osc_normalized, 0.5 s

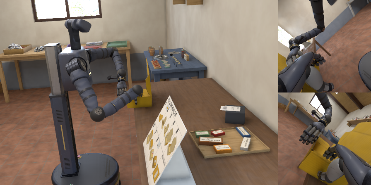R 439 -65 832, 1 43 -90, 3 90 43, 50, tips 15 16 124, 21 81 126, 4 81 126, -13 82 122, -27 77 109. L 326 49 812, 2 -26 -96, 10 96 -26, 72, tips 15 -3 124, 21 -90 125, 4 -91 125, -12 -92 122, -27 -92 108. Base. Camera 386 -2010 1517, 4 95 -31, 100 -6 -6

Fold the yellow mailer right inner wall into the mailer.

[0.000, -0.022, -0.026, -0.382, 0.012, 0.007, 0.44, 0.003, 0.006, -0.001, 0.000, -0.017, -0.005, 0.000, -0.015, -0.005, 0.000, -0.006, 0.000, 0.000, -0.017, 0.000, 0.000, 0.000, 0.000, 0.000, 0.000, 0.000, -0.51, 0.000, 0.000, 0.000, 0.000, 0.000, 0.000, 0.000, 0.000, 0.000, 0.000, 0.000, 0.000, -0.003, -0.007, -0.003, 0.000, 0.000, 0.000]
